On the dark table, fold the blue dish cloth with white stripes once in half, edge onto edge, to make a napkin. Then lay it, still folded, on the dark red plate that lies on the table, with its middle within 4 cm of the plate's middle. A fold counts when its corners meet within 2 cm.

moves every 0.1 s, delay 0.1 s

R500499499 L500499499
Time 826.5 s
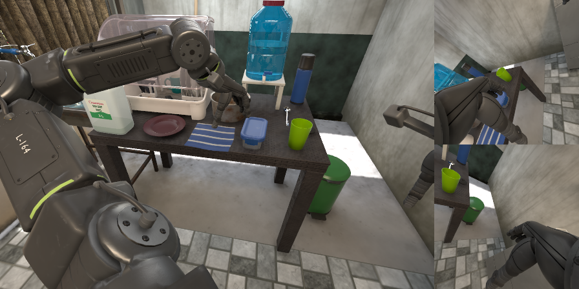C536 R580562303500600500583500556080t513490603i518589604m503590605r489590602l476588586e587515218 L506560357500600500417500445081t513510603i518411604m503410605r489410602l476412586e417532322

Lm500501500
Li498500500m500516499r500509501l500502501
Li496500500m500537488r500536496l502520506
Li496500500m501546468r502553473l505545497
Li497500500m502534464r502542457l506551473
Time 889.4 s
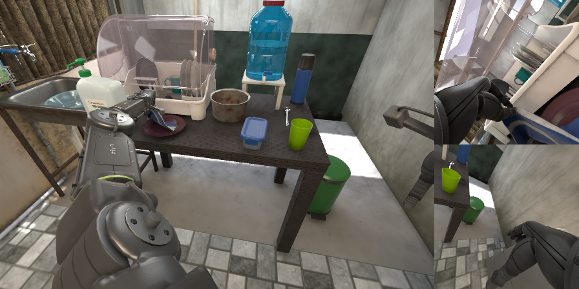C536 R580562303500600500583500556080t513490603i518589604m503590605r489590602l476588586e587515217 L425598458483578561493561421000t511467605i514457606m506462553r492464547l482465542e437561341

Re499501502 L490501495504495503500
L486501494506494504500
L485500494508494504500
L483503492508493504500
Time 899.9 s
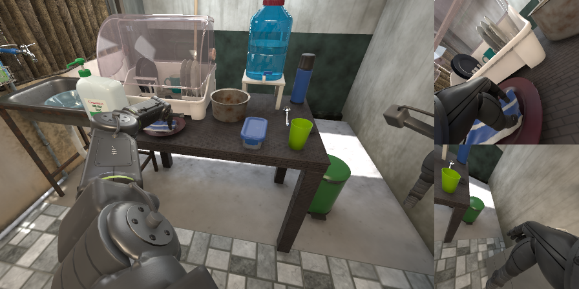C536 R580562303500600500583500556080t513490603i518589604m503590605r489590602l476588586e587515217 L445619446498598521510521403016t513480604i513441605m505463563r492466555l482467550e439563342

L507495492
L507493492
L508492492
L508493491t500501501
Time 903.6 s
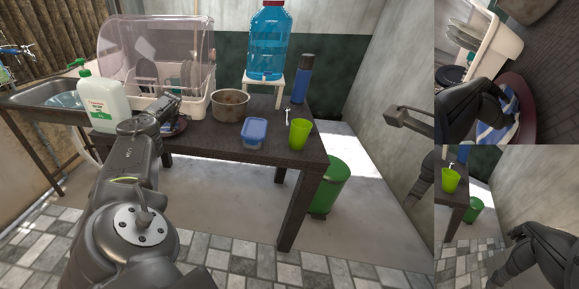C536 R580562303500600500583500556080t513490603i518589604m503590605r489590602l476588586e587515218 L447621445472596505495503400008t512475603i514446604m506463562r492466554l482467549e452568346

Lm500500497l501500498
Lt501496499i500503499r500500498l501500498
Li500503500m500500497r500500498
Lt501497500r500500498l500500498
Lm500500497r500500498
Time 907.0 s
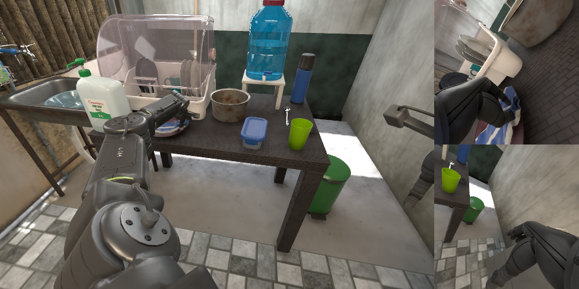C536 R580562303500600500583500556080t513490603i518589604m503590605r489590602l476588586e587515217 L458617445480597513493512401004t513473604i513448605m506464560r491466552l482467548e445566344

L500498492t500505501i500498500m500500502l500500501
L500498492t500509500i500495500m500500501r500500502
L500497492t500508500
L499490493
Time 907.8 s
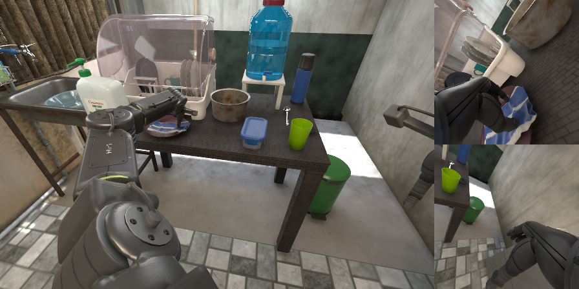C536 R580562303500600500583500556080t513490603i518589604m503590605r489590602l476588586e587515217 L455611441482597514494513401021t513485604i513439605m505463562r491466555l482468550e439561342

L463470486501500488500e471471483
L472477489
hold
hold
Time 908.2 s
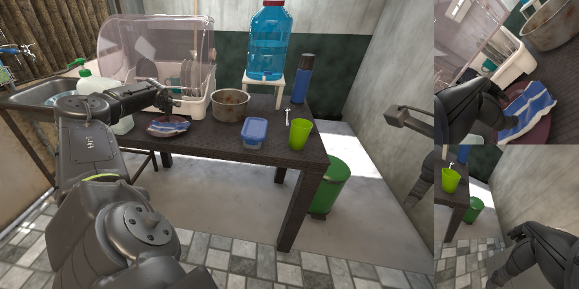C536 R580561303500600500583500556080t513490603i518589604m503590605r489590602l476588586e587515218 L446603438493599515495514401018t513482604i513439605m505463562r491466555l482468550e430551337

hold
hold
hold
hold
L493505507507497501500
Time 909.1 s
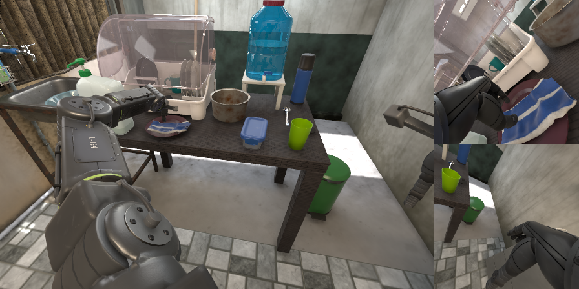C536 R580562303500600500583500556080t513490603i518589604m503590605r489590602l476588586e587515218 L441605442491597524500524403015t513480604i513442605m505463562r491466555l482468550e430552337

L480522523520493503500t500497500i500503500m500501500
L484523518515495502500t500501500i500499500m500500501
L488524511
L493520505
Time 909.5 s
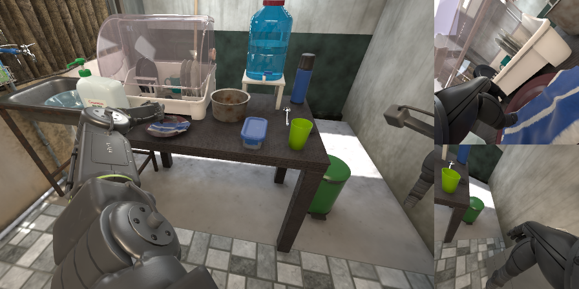C536 R580562303500600500583500556080t513490603i518589604m503590605r489590602l476588586e587515217 L434614451485589544507545411014t513479604i513442605m505464562r491466555l482468550e434559340

L495515501
L494508500
L492503500
L489500500
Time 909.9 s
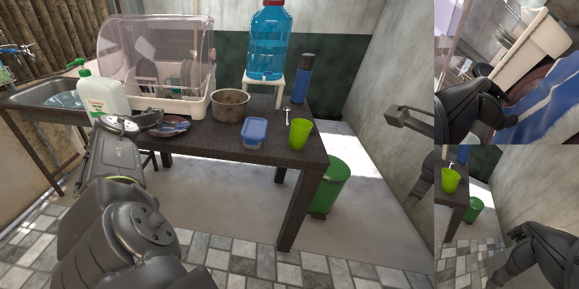C536 R580562303500600500583500556080t513490603i518589604m503590605r489590602l476588586e587515217 L432619452485588545507547412015t513480604i513441605m505463563r491466555l482468550e438565341

L489498501
L491491499
L494481496499500500500
L490470484494502498500
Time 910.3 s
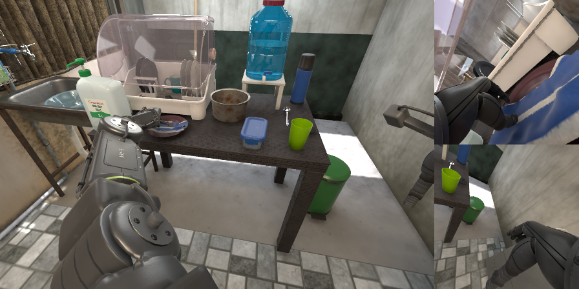C536 R580562303500600500583500556080t513490603i518589604m503590605r489590602l476588586e587515217 L429618453485588545507547412015t513480604i513441605m505463563r491466555l482468550e440566341

L484462472487505495500
L479458462482506493500
L480460460481508492500
L488470469485507494500
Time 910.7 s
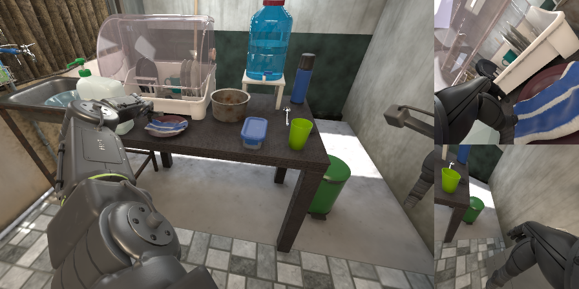C536 R580561303500600500583500556080t513490603i518589604m503590605r489590602l476588586e587515217 L423607445490594534506534406015t513480604i513441605m505463563r491466555l482468550e430554337

L495483481
hold
hold
hold
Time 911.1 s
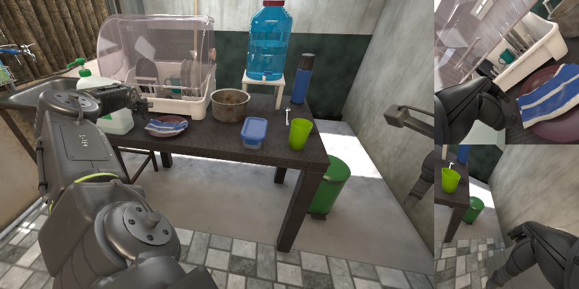C536 R581562303500600500583500556080t513490603i518589604m503590605r489590602l476588586e587515218 L421601439495597524502525403015t513480604i513441605m505463563r491466555l482468550e425547333

hold
L522500504502500504500
L544502510504499510500
L563503515506499514500
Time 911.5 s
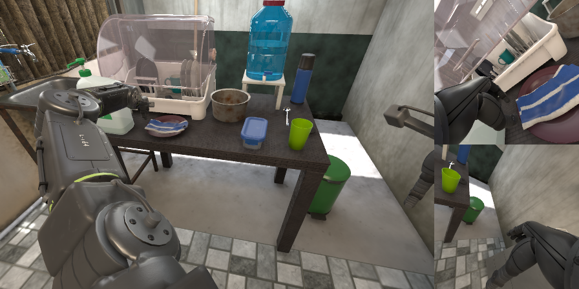C536 R581561303500600500583500556080t513490603i518589604m503590605r489590602l476588586e588515218 L424601440494597525502525403015t513480604i513441605m505463563r491466555l482468550e425547333

L568503517507499515500
L568502518508499515500
L567501518508499516500
L567501518508498516500e545544522
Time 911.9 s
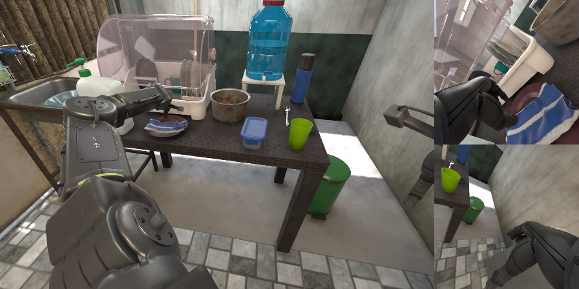C536 R580562303500600500583500556080t513490603i518589604m503590605r489590602l476588586e587515217 L445603445477593530498531405015t513480604i513441605m505463563r491466555l482468550e431552338

L565501517508498515500e552541520
L549500512506499511500
hold
hold
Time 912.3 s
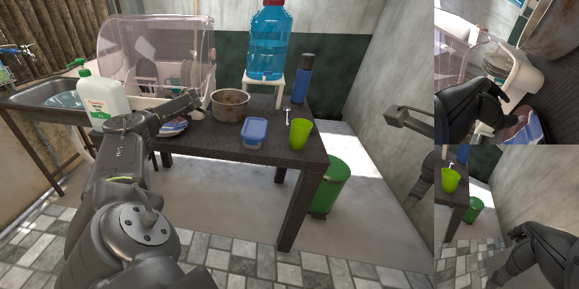C536 R580562303500600500583500556080t513490603i518589604m503590605r489590602l476588586e587515217 L463603451464586536495537407015t513480604i513441605m505463563r491466555l482468550e445565344

hold
hold
hold
L501500494504495498500
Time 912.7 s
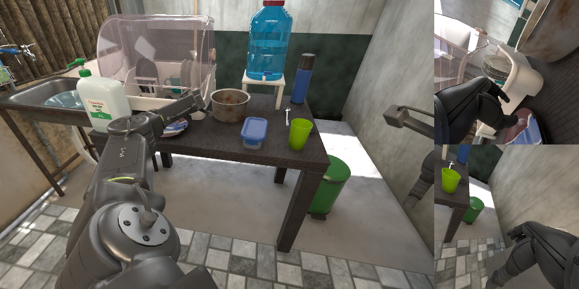C536 R580562303500600500583500556080t513490603i518589604m503590605r489590602l476588586e587515217 L465603451462585537494538408015t513480604i513441605m505463563r491466555l482468550e448566345

L501501490507489496500
L500502486509485494500
L500503485510484493500
L500504485510484492500
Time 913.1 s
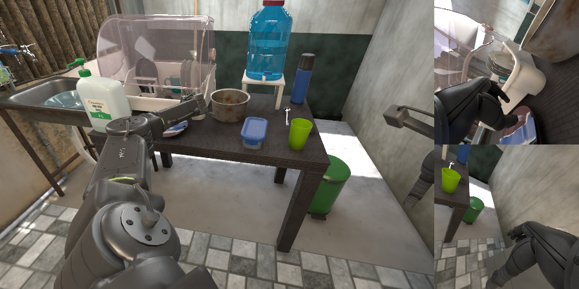C536 R580562303500600500583500556080t513490603i518589604m503590605r489590602l476588586e587515217 L465604449462584539506544410015t513480604i513441605m505463563r491466555l482468550e447567344

L501504485510483492500
L501504485510483492500
L501503485510483493500
L501504485510483493500
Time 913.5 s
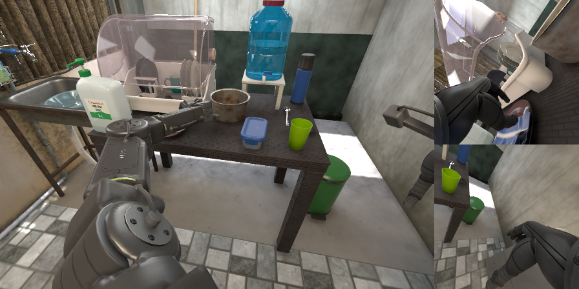C536 R580562303500600500583500556080t513490603i518589604m503590605r489590602l476588586e587515217 L465606444462583541527553419015t513480604i513441605m505463563r491466555l482468550e446568344

L500504485509483493500
L499508487509485494500
L497511489509486496500
L496513492508488497500
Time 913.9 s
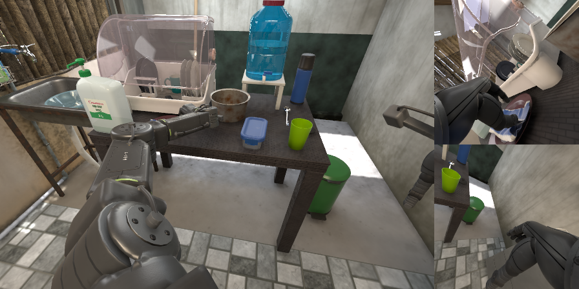C536 R580562303500600500583500556080t513490603i518589604m503590605r489590602l476588586e587515217 L465608440461581543544558431015t513480604i513441605m505463563r491466555l482468550e448570344

L498513493506490498500e513503503
L497511494505492498500e513492506
L496506496504494499500e509487504
hold
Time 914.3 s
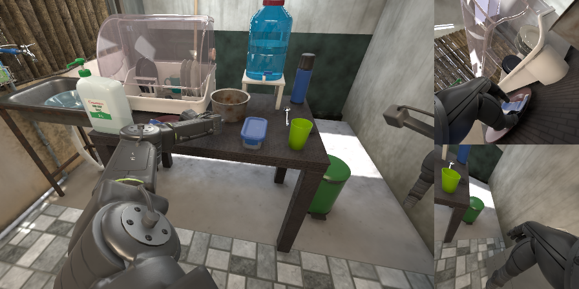C536 R580562303500600500583500556080t513490603i518589604m503590605r489590602l476588586e587515217 L464612438458579544553561441015t513480604i513441605m505463563r491466555l482468550e451572345

hold
hold
hold
hold
L493500502
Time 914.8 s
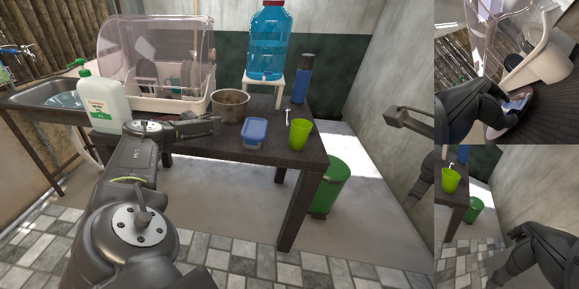C536 R580562303500600500583500556080t513490603i518589604m503590605r489590602l476588586e587515217 L463613438457579545554562443015t513480604i513441605m505463563r491466555l482468550e452570345

L487500505
L481500508
L481500508
L486499510500503500500
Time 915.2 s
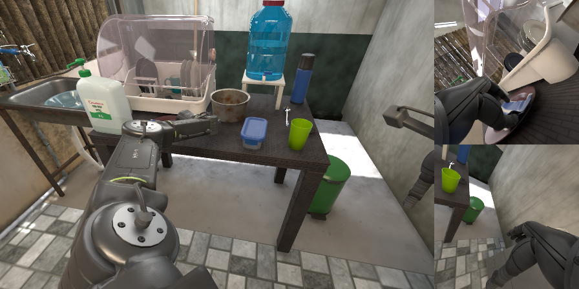C536 R580562303500600500583500556080t513490603i518589604m503590605r489590602l476588586e587515217 L459613440457579544554562443015t513480604i513441605m505463563r491466555l482468550e452570345

L492499512500506500500
L498498514500509500500
L502498516501511500500
L503498518501513500500
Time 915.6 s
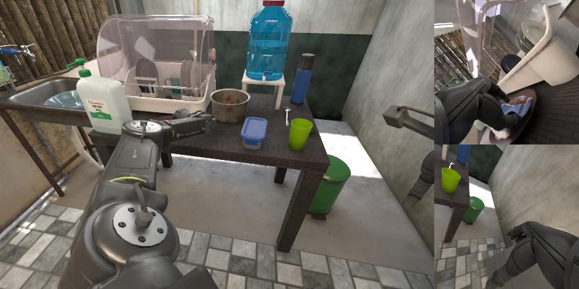C536 R580562303500600500583500556080t513490603i518589604m503590605r489590602l476588586e587515217 L457613444459579546552561440015t513480604i513441605m505463563r491466555l482468550e452570345

L504498519501515500500
L504498519500516500500
L504497519500516500500
L504497518500516500500
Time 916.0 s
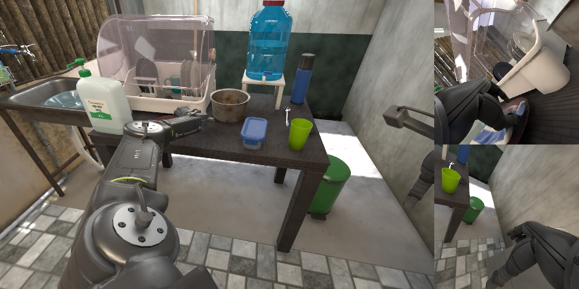C536 R580562303500600500583500556080t513490603i518589604m503590605r489590602l476588586e587515217 L459613452468579553540562432015t513480604i513441605m505463563r491466555l482468550e453570345

L504497516501515499500
L503498511501511499500
L501498505
hold
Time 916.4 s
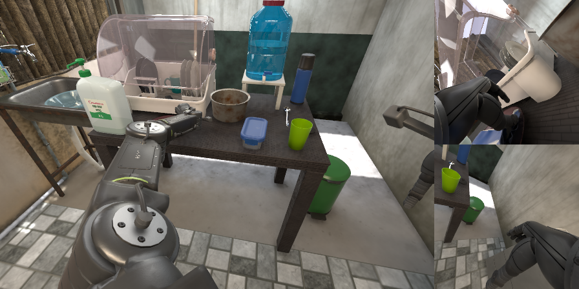C536 R580562303500600500583500556080t513490603i518589604m503590605r489590602l476588586e587515217 L460613457477579557530562427015t513480604i513441605m505463563r491466555l482468550e454571346

hold
hold
L500495498500502500500t500498500i500503500
L501492498500504500500t500496499i500504499m500500499
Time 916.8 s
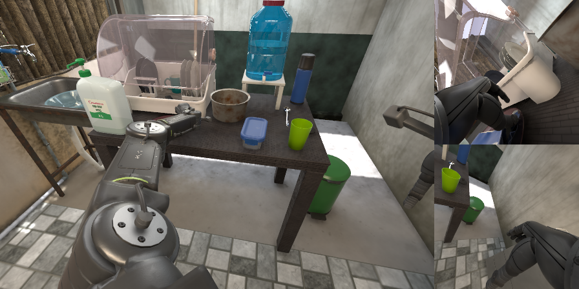C536 R580562303500600500583500556080t513490603i518589604m503590605r489590602l476588586e587515217 L460613457477579557529562427015t513480604i513441605m505463563r491466555l482468550e454571346

L501492500500506500500t500499500i500502500m500500499
L502495503500508500500t500499500i500501500
L503499506500508500500t500495499i500505499m500500499r500500499l500499499
L503502507500507500500t500497500i500502500m500500501r500501500l500499500
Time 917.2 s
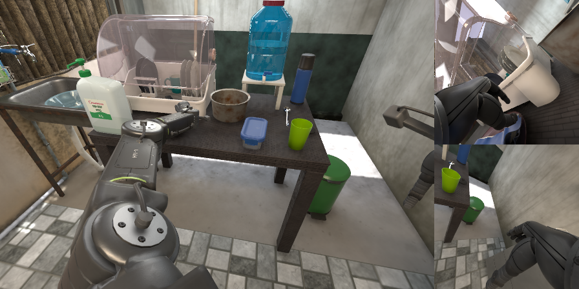C536 R580562303500600500583500556080t513490603i518589604m503590605r489590602l476588586e587515217 L461611458481579559524562425012t513478604i513444605m505463562r491466555l482468550e452570345

L503502505i500502500m500500501
Lt500502501i500499501r500500501
L501499499501501500500t500499500i500502500
L500498498t500494498i500507498m500500498r500500499l501500499
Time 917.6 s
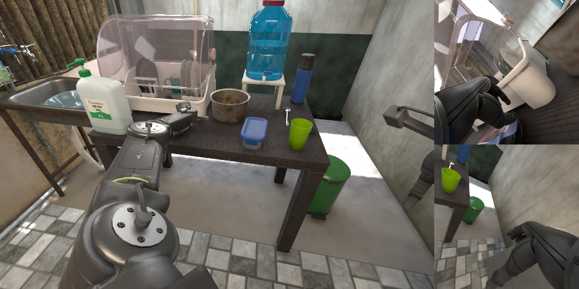C536 R580562303500600500583500556080t513490603i518589604m503590605r489590602l476588586e587515217 L462612460484579559521561424009t513476604i513446605m505463562r491466555l482467550e455571346

Lt500499500i499500500m499500500r501500500l501501500
Lt500502501m500500501r500500501
L500494497m500500501r500500501
L501487495i500498500
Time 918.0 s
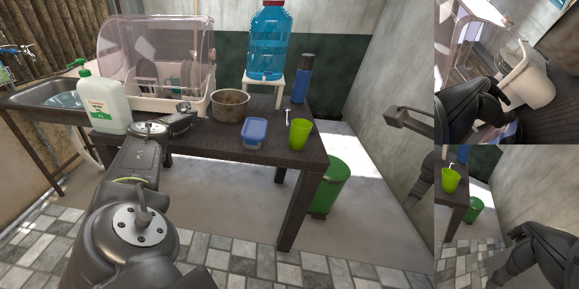C536 R580562303500600500583500556080t513490603i518589604m503590605r489590602l476588586e587515217 L462612460484579560520562424007t513475604i513447605m505463562r492466556l483467550e454571346

L501480492496501501500
L499478489490502504500
L498479487484504506500
L497480486481505508500
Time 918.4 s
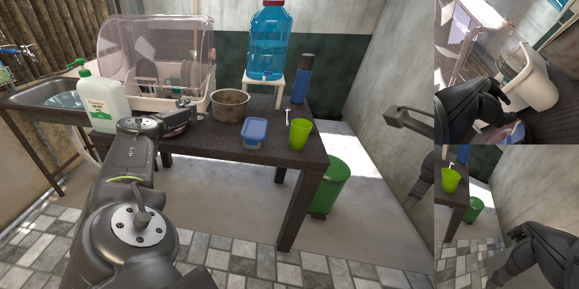C536 R580562303500600500583500556080t513490603i518589604m503590605r489590602l476588586e587515217 L462607458483581555518558420009t513476605i513446605m505463562r492466556l483468550e450567345

L497480486480506508500
L497480486480506508500
L498484488483505507500
L499489492489503504500
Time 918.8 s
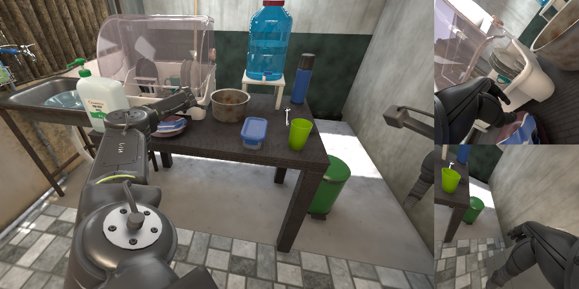C536 R580562303500600500583500556080t513490603i518589604m503590605r489590602l476588586e587515217 L461601454478590538508540409009t513476605i513446605m505463562r492466556l483468550e446562345

hold
hold
hold
L499499498
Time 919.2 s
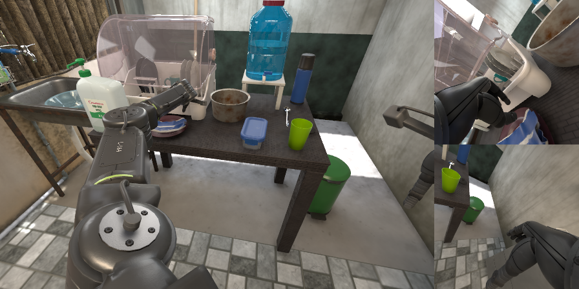C536 R580562303500600500583500556080t513490603i518589604m503590605r489590602l476588586e587515217 L461600452476592532506534406009t513476605i513446605m505463562r492466556l483468550e446561345

hold
L497503497498501496500
L496507497497502492500
L494510496496502489500
L494513496496502488500
L495519496497501491500
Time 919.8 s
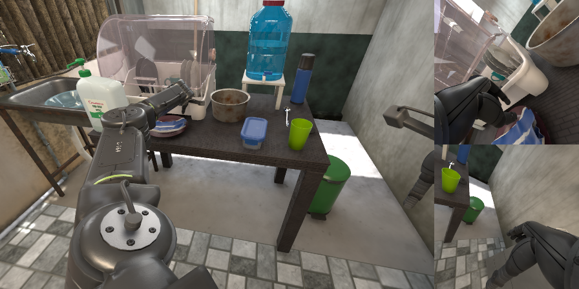C536 R580562303500600500583500556080t513490603i518589604m503590605r489590602l476588586e587515217 L460601452481594530506531405009t513476605i513446605m505463562r492466556l483468550e445561344

L497524496
L498523495
L499518495
L499512494
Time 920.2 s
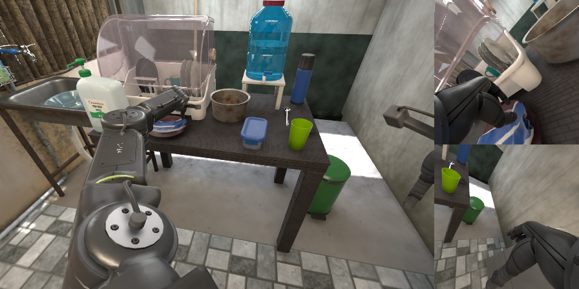C536 R580562303500600500583500556080t513490603i518589604m503590605r489590602l476588586e587515217 L459609451490596527508528404009t513476605i513446605m505463562r492466556l483468550e445562344

L500509494
L500506498
L500505503
L499503507
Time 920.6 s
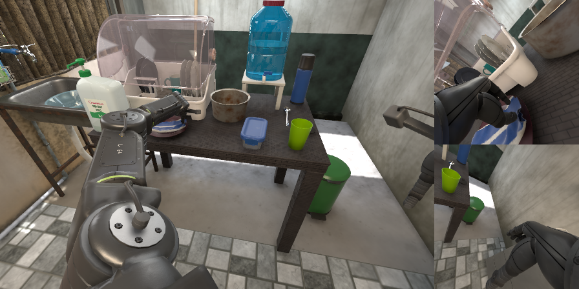C536 R580562303500600500583500556080t513490603i518589604m503590605r489590602l476588586e587515217 L459613450490596527508528404009t513476605i513446605m505463562r492466556l483468550e444563344

L498503509
L498504507
L498503505
L499494502
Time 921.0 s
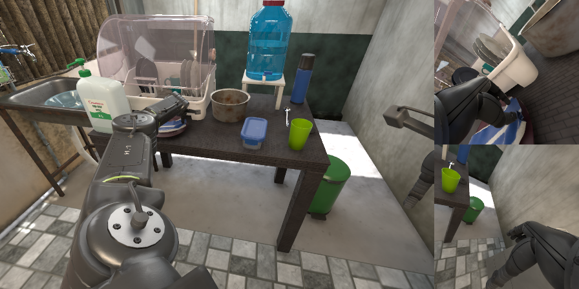C536 R580562303500600500583500556080t513490603i518589604m503590605r489590602l476588586e587515217 L458615453491596526508527404009t513476605i513446605m505463562r492466556l483468550e450566345

L500482499501500501500
L505466494503500506500
L509455489506499511500
L509462489506499511500
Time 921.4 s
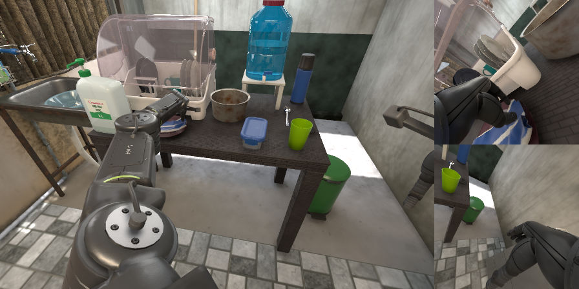C536 R580562303500600500583500556080t513490603i518589604m503590605r489590602l476588586e587515217 L458611453489596527507528404009t513476605i513446605m505463562r492466556l483468550e450564345

hold
hold
hold
hold
